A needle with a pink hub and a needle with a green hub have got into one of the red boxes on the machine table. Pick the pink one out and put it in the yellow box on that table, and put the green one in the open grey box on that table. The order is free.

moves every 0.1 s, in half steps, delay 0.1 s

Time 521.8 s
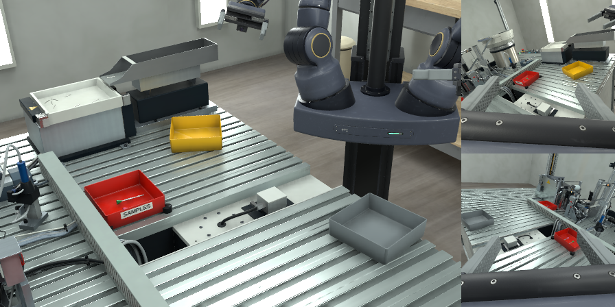C529 R499616641484517403404475511110e563554681 L588612538404507529529533590110e666561580

hold
R492506491
R480516473502502499500
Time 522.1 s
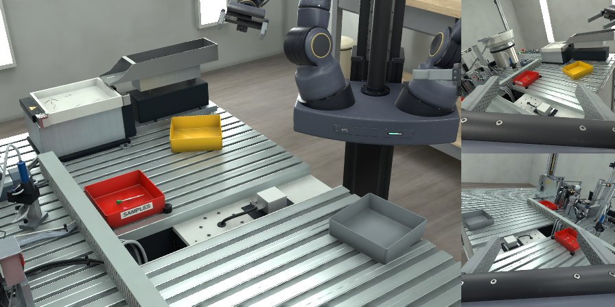C529 R498616641484517403404475511110e563554681 L588612538404507529529533590110e666561580

R465528449503506495500 L500498503
R453534428508512491460 L500498503
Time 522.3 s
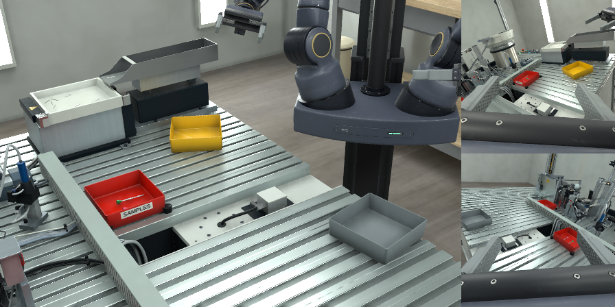C529 R495619635483518403404477513110e558553681 L589612538404507529529533590110e666561580

R448536416514520486460
R450536412519526482460
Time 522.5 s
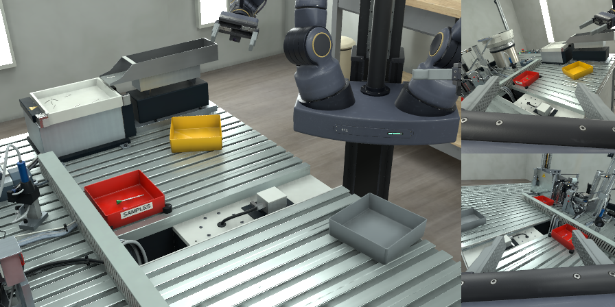C529 R489623626478523405403480517081e554551678 L588612539404507529529533590110e666561580

R451538413519528479460
R447538414519528479460
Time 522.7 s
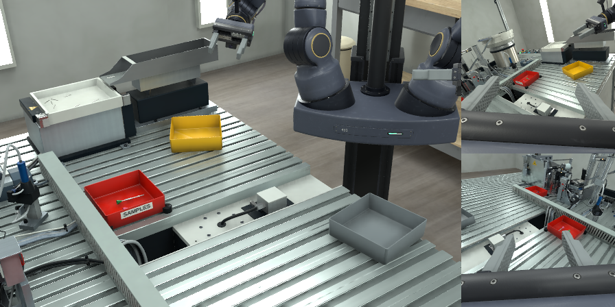C529 R485625619473530408404485523060e554551677 L588612538404507529529533590110e666561580

R445538418517528480473
R445538418517530480500
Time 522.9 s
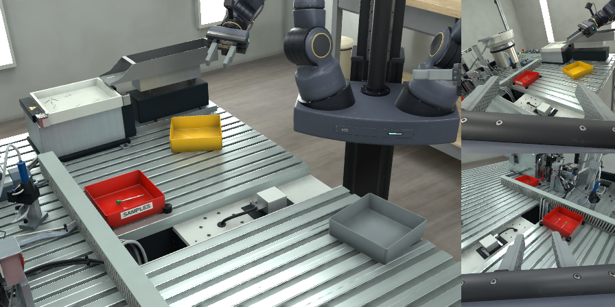C529 R480630610467538414406490532031e550550675 L588612538404507528529533590110e666561580

R449542420519530479500
R450546422520528481500
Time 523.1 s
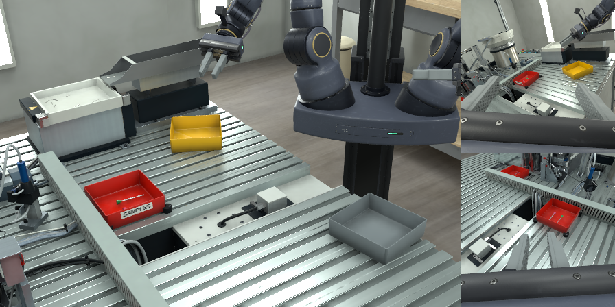C529 R474634601462546420409494541025e544549674 L588612538404507528529533590110e666561580

R450548424519528482500
R452544430517526483500
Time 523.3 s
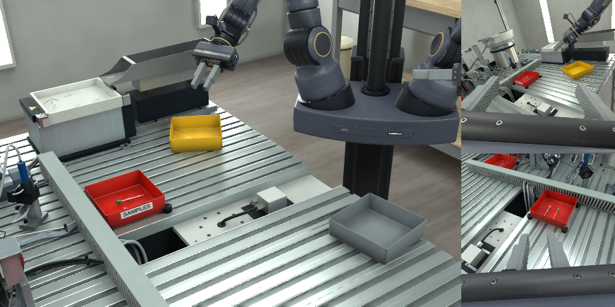C529 R469639592458555428413497549025e535549669 L588612538404507528529533590110e666561580

R460538442514522483500
R473524465509514490500
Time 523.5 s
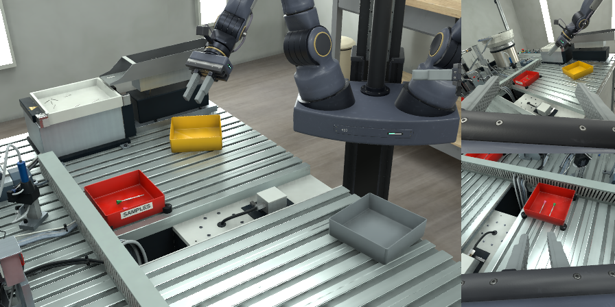C529 R464644585455562435418499557025e527549663 L588612538404507528529533590110e666561580

R485512482505508493500
R490506488502506496500
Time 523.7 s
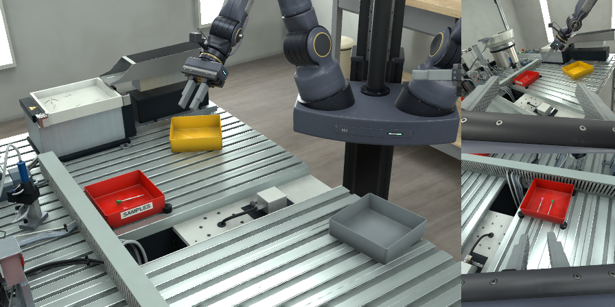C529 R462646582455565439420501560025e522550658 L588612538404507529529533590110e666561580

R491506486502506496500
R491508486503506497500
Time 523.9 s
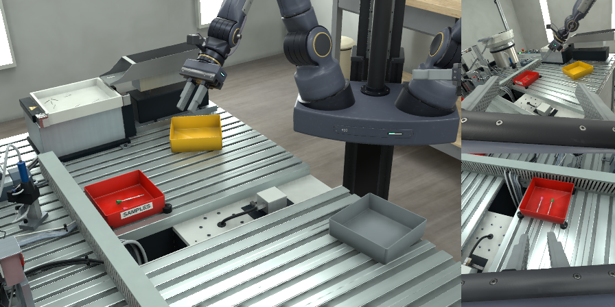C529 R461647580455566440421502562025e520550656 L588612538404507529529533590110e666561580

R493508485505504496500e489504478
R493510488505504496500e494500468
